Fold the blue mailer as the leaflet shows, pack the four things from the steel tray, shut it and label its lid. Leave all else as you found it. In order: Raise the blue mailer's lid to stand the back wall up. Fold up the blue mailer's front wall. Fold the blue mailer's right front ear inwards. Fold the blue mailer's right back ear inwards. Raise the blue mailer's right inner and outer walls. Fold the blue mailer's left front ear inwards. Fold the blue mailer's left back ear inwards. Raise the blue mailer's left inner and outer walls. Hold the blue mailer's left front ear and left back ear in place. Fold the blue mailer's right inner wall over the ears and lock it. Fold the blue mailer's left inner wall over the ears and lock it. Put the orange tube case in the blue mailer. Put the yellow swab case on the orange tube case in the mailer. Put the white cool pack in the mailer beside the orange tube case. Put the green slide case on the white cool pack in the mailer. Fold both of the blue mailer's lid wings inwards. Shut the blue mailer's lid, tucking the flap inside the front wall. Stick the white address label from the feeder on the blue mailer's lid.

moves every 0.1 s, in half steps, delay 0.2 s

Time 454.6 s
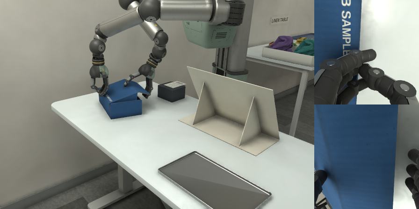C523 R477629613450584479577555533114t500433645i523565647m500565647r477565647e465519652 L432627594500600500408500461000t500498641i523503643m500489649r477501644e497524570

hold
Lt500493496i500501499m500516493
Lt500495498i500499500m500514494r500499501
L508510502i500499500
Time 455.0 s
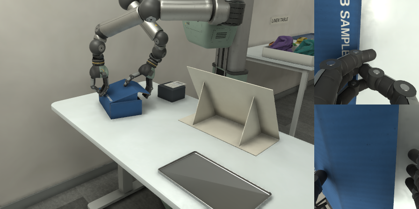C523 R477629613450584479577555533114t500433645i523565647m500565647r477565647e465519652 L432628594500600500408500461000t500498641i523503643m500489649r477502643e497524570

Lt500494497i500501500m500515494r500501500
Lt500495497i500500501r500500499
Lt500495498m500514495r500500499
Lt500496498i500499500m500514494r500499500
Lt500494497i500501499m500515494r500500501
hold
Lt500493496r500501499
Lt500494497i500499500r500500499
Li500499500
Lt500492496i500501500m500516493r500501500
Lt500490494i500503499m500517492r500502499
hold
Lt500493496i500501500m500516493r500501500
Lt500492496m500517493
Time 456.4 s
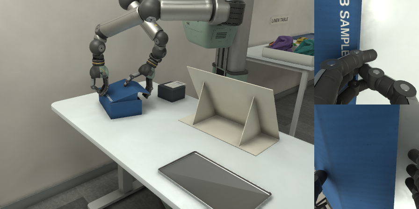C523 R477629613450584479577555533114t500433645i523565647m500565647r477565647e465519652 L432628594500600500408500461000t500497640i523505643m500490649r477503642e497524570

Lt500491495
Lt500493496i500499500m500516493r500499500
Lt500494497m500515493r500499500
Lt500493497m500516494
R502494500t500497500i500504500m500504500r500504500 Lt500491495i500501499m500517493r500501500
R504482500500500498500t500493500i500508500m500508500r500507500 Lt500490495
R504472498502500496500r500508500 Lt500492496r500501500
R500470498502500494500t500494500i500505500m500505500 Lt500493496i500499500m500516493r500499500
R498468496504500492500r500502500 Lt500494497i500498501m500515494
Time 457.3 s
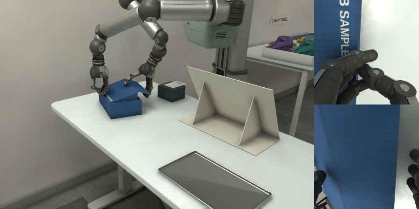C523 R477627613450584479577554533121t500430645i523569647m500569647r477569647e465517653 L432628594500600500408500461000t500497640i523505642m500489649r477503643e497524570

R494470496503500490500 Li500499501m500516494
R492470496505500488500 Lt500491495i500501500m500517493r500501500
R488468495505500488500
R490472495503500488500 Lt500493496i500501500m500516493r500501500
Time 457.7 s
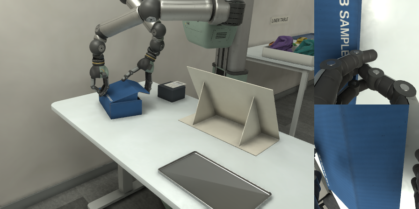C523 R476621612455587481580549535126t500424645i523574647m500574647r477574647e463511659 L432628594500600500408500461000t500497640i523504643m500489649r477503643e497524570

R496484496 Lt500494497i500499500r500499500
Lt500495498i500498501m500515494r500498501
hold
Lt500493496i500500501m500516493r500500501
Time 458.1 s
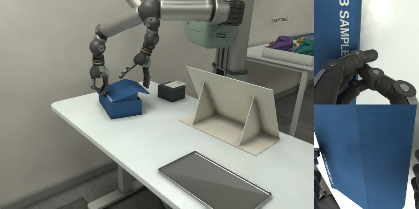C523 R474616611463591483584541536126t500424645i523574647m500574647r477574647e461507667 L432628594500600500408500461000t500497640i523505643m500489649r477503643e497524570

Lt500494497i500499500m500515494r500499500
L508510502t500495498
R500500502502500500500 Li500499500m500514494r500499500
Lt500493496i500501499m500516493r500501499
Lt500492496
R502500500
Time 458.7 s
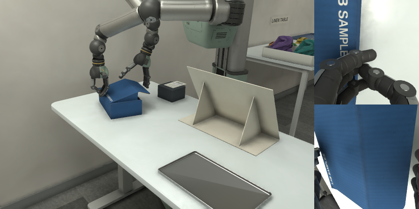C523 R474616611463591483584541536126t500424645i523574647m500574647r477574647e461507666 L432628594500600500408500461000t500498641i523503643m500489649r477501643e497524570

Lt500490494i500502499m500517492r500502499
hold
Rt500499498i500508496m500508496r500508496 Lt500491495
Rt500499499 L506510502t500490495i500501500m500518493r500501500
Rt500509503 Lt500490494i500501500m500518492r500501500
Rt500512504i500504498m500504498 L508510502t500491495
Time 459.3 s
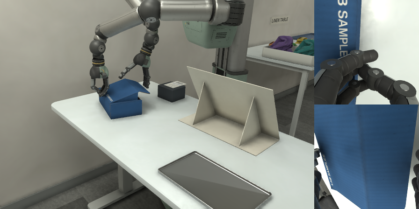C523 R474616611463591484584541536126t500424645i523577646m500577646r477577646e461507666 L432628594500600500408500461000t500497640i523505642m500489649r477504642e497524570

Lt500495497i500498501m500516493r500498501
Rt500509502 L508510502m500515494
Rt500506502 Lm500516494
Rt500505501 Lt500491496i500501500m500517493r500501500
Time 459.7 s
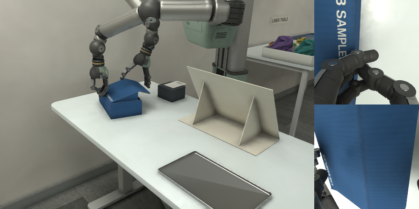C523 R474616611463591484584541536126t500434648i523582643m500582643r477582643e461507666 L432628594500600500408500461000t500497640i523506642m500489649r477504642e497524570

Rt500504501 Lt500490494i500502499m500518492r500502499
L508510502t500491495i500501499m500517492r500501499
Rt500503500 Lt500495498i500498501m500515494r500498501
Lt500493497i500499501m500516494r500499501
Rt500503500 L510510501t500492496m500516493
Rt500503500 Lt500495498i500499501m500514494r500499501
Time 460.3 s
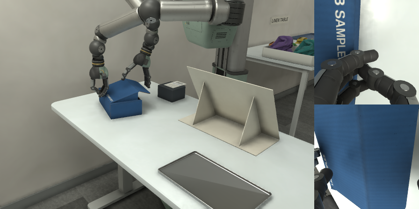C523 R474616611463591484584541536124t500441649i523582643m500582643r477582643e461507666 L432629594500600500408500461000t500497640i523505642m500490649r477503643e497525571

Rt500504500 Lt500497499i500498501m500513495r500498501
Rt500504500 Lt500498499i500497501r500497501
Rt500504500 Lt500498500m500512495
Rt500504500 Lt500497498i500499500m500513494r500499500
Rt500504500 Lt500493497i500502499m500514494r500502499
Rt500504500 Lt500492496
Rt500504500 L508512502t500490495i500503499m500516493r500503499
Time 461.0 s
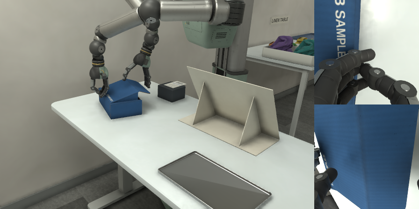C523 R474616611463591484584541536117t500448649i523582643m500582643r477582643e461507666 L432629594500600500408500461000t500499641i523502644m500490649r477500644e497525571

Rt500504500 Lt500492496i500501499m500515493r500501499
Rt500504499 L510510503t500494497i500499500m500514494
Lt500495498r500499501
Rt500503499 Lt500493496i500500501m500515493r500500501
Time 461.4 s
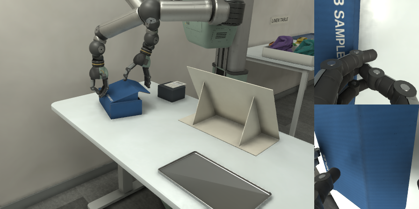C523 R474616611463591484584541536113t500452649i523582643m500582643r477582643e461507666 L432629594500600500408500461000t500498641i523504643m500490649r477503643e497525571

Rt500504499 L504502500i500501500m500516493r500500501
Rt500504499 L504504500t500495498i500500501m500514494r500499500
Rt500505499 Lt500497499i500499500m500513494
Rt500505499 L504506500r500498500
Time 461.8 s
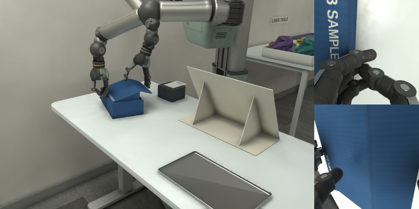C523 R474616611463591484584541536109t500456648i523582643m500582643r477582643e461507666 L432631594500600500408500461000t500497640i523504643m500489649r477502644e497526571

Rt500504499 Lt500498499i500498500
Rt500504499 L506506500t500495498i500499500m500514494r500501500
Rt500504498 L506508500t500493496i500501499m500515493r500502499
Rt500504498 Lt500492496i500503499m500516493
Rt500504498 Lt500493496i500502499m500515493
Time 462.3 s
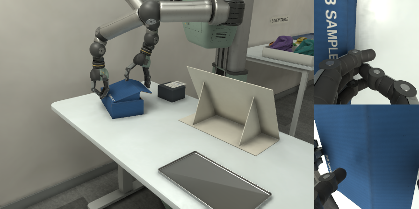C523 R474616611463591484584541536103t500461647i523582643m500582643r477582643e461507666 L432631594500600500408500461000t500498641i523502644m500490649r477500644e497526571

Rt500504498 Lm500516493
Rt500505498 Lt500494497m500515493
Rt500504498 Lt500493497m500516493
hold
Rt500502499
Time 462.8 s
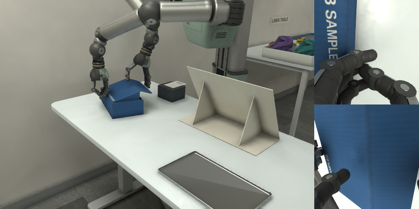C523 R474616611463591484584541536097t500467644i523582643m500582643r477582643e461507666 L432631594501600500408501461000t500497640i523504643m500489649r477502643e497526571

Lt500496498i500499501m500514494r500499501
Li500498501r500498501
Lt500497498
Lt500497499i500498501m500513494
Lt500495498i500501500m500514494r500501500
Lt500493496m500516493r500502499
Lt500494497m500515493r500501499
Lt500497498i500499500m500513494r500499500
Lt500496498i500499500m500514494r500499500
Lt500494497i500500499m500515493r500500501
Lt500491495i500502499m500517492r500503499
Lt500490495i500503499
Lt500492496i500501500m500516493r500501499
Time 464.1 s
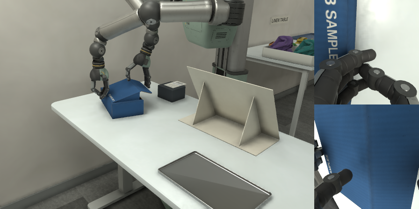C523 R474616611463591484584541536094t500471643i523582643m500582643r477582643e461507666 L432631594501600500408501461000t500498640i523503643m500490649r477501643e497526571

Lt500495497i500499500m500515493r500499500
Lt500497499i500497501m500514494r500497501
Lt500496498i500498501r500498501
Lt500492496i500501500m500516493r500501500
hold
Lt500493497i500501500r500501500
Lt500496499i500499501m500514494r500499501
Lt500498499i500497501m500513494r500497501
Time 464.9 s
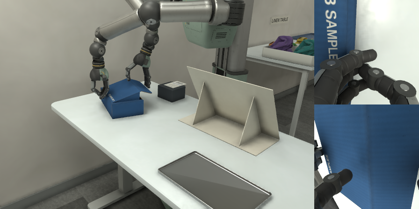C523 R474616611463591484584541536094t500471643i523582643m500582643r477582643e461507666 L432631594501600500408501461000t500497641i523504643m500489649r477502643e497526571

Lt500500501i500496501m500512495r500496501
Li500497501r500497501
Lt500495498i500501500m500514494r500501500
Lt500494496r500502499
Lt500496498i500501500r500501500
Lt500497499m500513494
Lt500496498i500500499m500514494
Lt500497499i500499500m500513494
hold
Lt500495498i500501500m500514494r500501499
Li500501500
Lt500496498
Li500499500m500513494
Li500499500r500499500
Lt500496498i500499500m500514494r500500501
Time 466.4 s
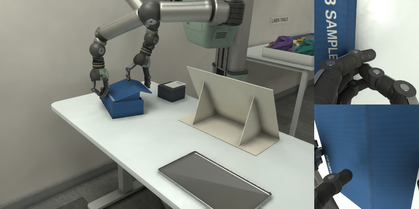C523 R474616611463591484584541536094t500471643i523582643m500582643r477582643e461507666 L432631594501600500408501461000t500498641i523502644m500489649r477501643e497526571

Lt500494497i500501500m500515493r500501500
Lt500493496i500502499
Lt500495498i500501500m500514494r500500499
Lt500496498
Lt500495498
Lt500494497m500515493r500501500
Li500501499r500501500
hold
Li500501500
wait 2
Lt500496498i500499500m500514494r500499501
hold
Lr500499501
hold
R502500500 Lt500495498
R502506500 Lr500500499
R502510500500502500500
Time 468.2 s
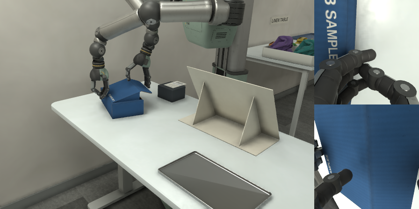C523 R474616611463591484584541536094t500471643i523582643m500582643r477582643e461507666 L432631594501600500408501461000t500498641i523503643m500490649r477501644e497526571

R502510498
R502508498 Lt500494497i500501500m500515493r500501500
R502506498500502500500
R498504496
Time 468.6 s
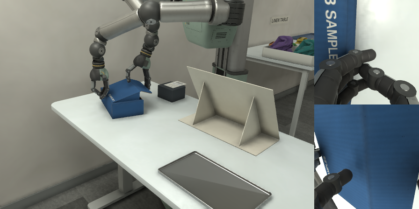C523 R474618611463591484584541535094t500471643i523582643m500582643r477582643e461508666 L432631594501600500408501461000t500498641i523503643m500489649r477501643e497526571

R494502496 Lt500496498i500499500m500514494r500499500
R492502496 Lt500497499m500513494r500499501
R490502497i500499500m500499500
R490502495i500498501m500498501r500498501 Lt500494497i500501500m500515493r500501500
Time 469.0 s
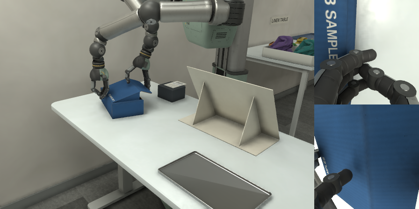C523 R473619611463591484585540535095t500471643i523583642m500583642r477583642e461509665 L432631594501600500408501461000t500498641i523503643m500490649r477502643e497526571

R492502494i500496502m500496502r500497502 Lt500495498i500500501m500514494r500500499
R492502494i500495502m500495502r500495502 Lt500496498m500513494r500500499
R492500494i500494503m500494503r500494503 Lt500497499i500499500r500499500
R490500495i500494503m500494503
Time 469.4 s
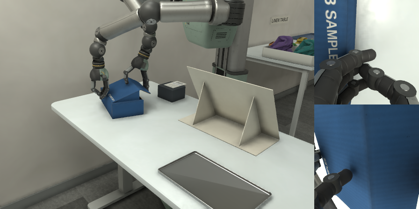C523 R471620610463592484585540535095t500471643i523583642m500584642r477584642e461510666 L432631594501600500408500461000t500498641i523503644m500490649r477501643e497527571

R488500495e500498504 Lt500496498m500514494
R488500495 Lt500495497i500501499r500501500
R488500495t500501499i500502499m500502499r500502499 Lt500494497i500501500
R488500495t500503498i500503499m500503499 Lt500493496i500502499m500515493
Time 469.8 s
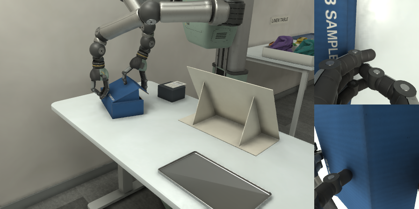C523 R469620609463592484585540535093t500471642i523581643m500581643r477581643e461510667 L432631594500600500408500461000t500498641i523502644m500490649r477501644e497527571

R488502495t500503497i500504498m500503498r500503498
R486500495i500501500m500500501r500499500 Lt500494497
R486498493t500502497i500496502m500496502r500495502 Lt500493497
R486496493i500491505m500490505r500490505
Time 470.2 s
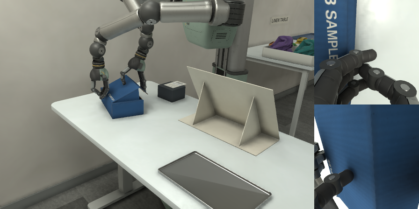C523 R467620608463592484585540535096t500473641i523586641m500586641r477586641e461510667 L432631594501600500408500461000t500498640i523504643m500490649r477502643e497527571

R488496495
R486496495 Lt500495498i500499501m500514494r500499500
R484496495t500494507 Lt500496498i500498501
R486496495t500498506 Lm500513494
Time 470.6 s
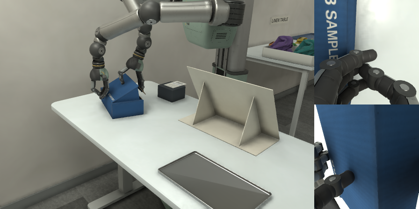C523 R465620607463592484585540535091t500474638i523583643m500583643r477583642e460510668 L432631594500600500408500461000t500498641i523504643m500490649r477502643e497527571

R488496495t500501506
R488498495t500499506 Lt500495497i500501500m500514493
R490498495t500501503 Lt500494497m500515493r500501500
R490498497t500501499 Lt500493496i500502499
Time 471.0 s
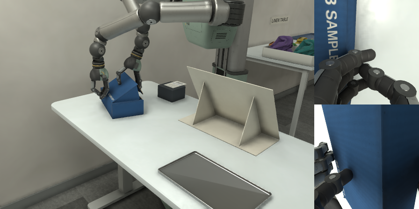C523 R462619606463591484585540534091t500472644i523581644m500581644r477581643e460510669 L432631594501600500408501461000t500498641i523502644m500490649r477501643e497527571

R490496495 Lm500515493
R490496495t500500498 Lt500494497i500500499
R490496495
R488496495 Lt500493497
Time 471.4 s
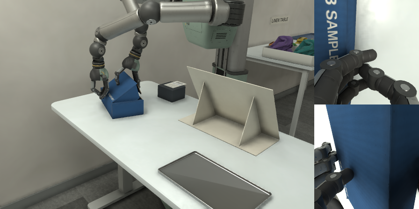C523 R460619605463592484585540534090t500473644i523581644m500580644r477580644e460510670 L432631594501600500408500461000t500498640i523504643m500490649r477502643e497527571

R488496495 Lt500492496i500501500m500516493r500501499
hold
Lt500493497i500500501m500515493
Lt500494497r500499500
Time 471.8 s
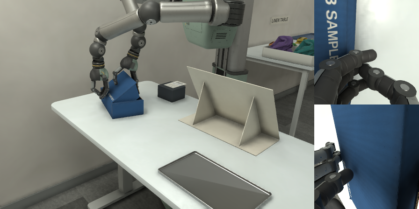C523 R458619604463592484585540534091t500472644i523581644m500580644r477580644e460510670 L432631594501600500408500461000t500498640i523504642m500490649r477502643e497527571

Lt500495498i500499501m500514494r500499501
Lt500496499i500499501r500498502
Lt500496498r500498501
Lt500499500i500497501m500512495r500498501
Lt500501500i500497501m500511495r500497501
Lt500499500r500498501
Lt500495498i500501500m500513494r500501500
Lt500491496i500504498m500515493r500504498
Lt500493496i500503498m500514493r500503498
Lt500497499i500500499m500512495r500499500
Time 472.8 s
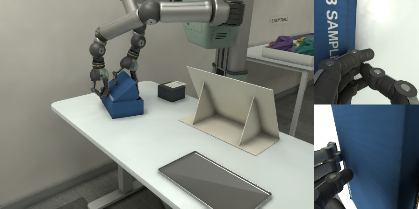C523 R458619604463592484585540535091t500472644i523580644m500580644r477580644e460510670 L432631594501600500408501461000t500499641i523501645m500490649r477499645e497527571

Rt500492499 Lt500497499i500499501m500513494r500499501
Rt500511498 Lt500494497i500501500m500515493r500501500
Rt500517498 Li500501500r500501500
Rt500519497 Lt500497498i500499500m500513494r500499500
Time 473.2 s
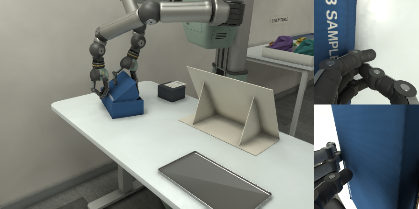C523 R458619604463592484585540535093t500469644i523580644m500580644r477580644e460510670 L432631594501600500408501461000t500498641i523502644m500490649r477500644e497527571

Rt500518496 Lt500497499
Rt500520492 Lt500496498i500499500r500499500
Rt500520492 Lt500491496i500502499m500516493r500502499
Rt500520492 Li500503499r500503499
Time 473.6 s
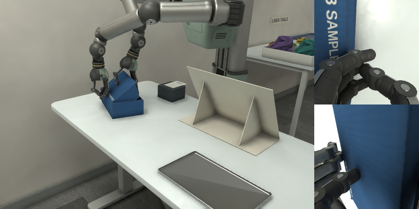C523 R457619604462591484585541534079t500483643i523580644m500580644r477580644e460510670 L432631594501600500408501461000t500499641i523502644m500490649r477500644e497527571

Rt500519490 Lt500492496
Lt500497499i500499501m500513494r500499501
Lt500500501i500496502m500511495r500496502
Lt500501501
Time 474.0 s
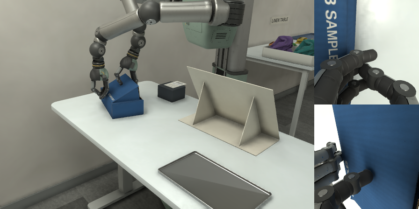C523 R458619604463591484585541535061t500502636i523580644m500580644r477580644e460510670 L432631594501600500408501461000t500497641i523505643m500489650r477503643e497527571

hold
hold
Lt500497499m500512495r500500499
Li500501500
Lm500512494r500501499
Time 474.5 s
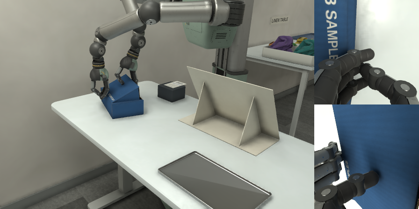C523 R458619604463591484585541535055t500507632i523580644m500580644r477580644e460510670 L432631594501600500408501461000t500499641i523501645m500490650r477499644e497527571

Lt500495498i500502499m500513494r500501500
Lt500496498i500501499
hold
Lt500497499m500512494
Lt500497498m500513494
Lt500496498
Lr500501500
Lt500493496i500502499m500515493r500502499
Lt500493497
Li500501499
Lt500493497i500501500
Lt500495498i500499501m500514494r500500501
Lt500496498r500499500
L506508502t500498499i500498501m500512494r500498501
Lt500499500i500497501m500511495r500497501
Lt500497499i500499500m500513494r500499500
Lt500494497i500501499m500514493r500501499
Lr500502499
Lt500492496i500502499m500515493r500502499
Lt500491495i500503499m500516493r500503499
hold
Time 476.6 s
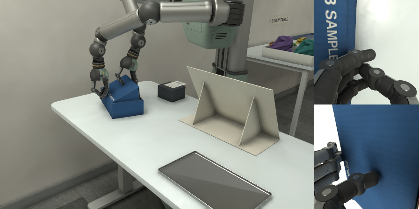C523 R458619604463591484585541535055t500507632i523580644m500580644r477580644e460510670 L432631594501600500408501461000t500498641i523503643m500490649r477501643e497527571

Lt500493497i500501500m500515493r500501500
Lt500495498i500499501m500514494r500499501
Lt500496499i500498501r500498501
Lt500499500i500497502m500512495r500497502
Lt500500501i500496501m500511495r500496501
Li500497501r500497501
Lt500499500
Lt500496498i500501500m500513494r500501500
hold
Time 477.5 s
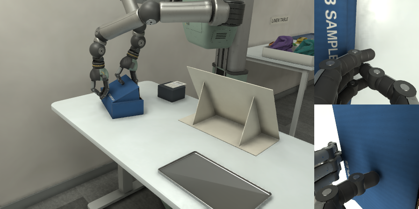C523 R458619604463591484585541535055t500507632i523580644m500580644r477580644e460510670 L432631594501600500408501461000t500499642i523501644m500489649r477499645e497527571

Lt500496498
Lt500497499
Lt500498500i500499500m500512495r500499500
Lt500499500
hold
Lt500497499r500501500
Lt500496498i500501500m500513494
Li500501499
Lt500497499i500501500r500500499
Lm500512495r500499500
Lt500496498m500513494r500500499
hold
R502502500 Lr500501500
R502506498 Lt500495498i500501499m500514494
R504508498500500498500 Lt500494497r500501500
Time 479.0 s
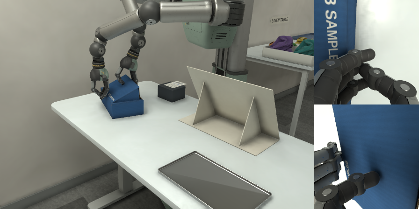C523 R458619604463591484585541535055t500507632i523580644m500580644r477580644e460510670 L432631594501600500408501461000t500498641i523502644m500490649r477500644e497527571

R506506500502498494500 Lt500496498m500513494r500501500
R510504501504500492500 Lr500499500
R510504503504500492500 Lt500495498m500514494r500500499
R510504501504500492500e500500500 Lr500500499
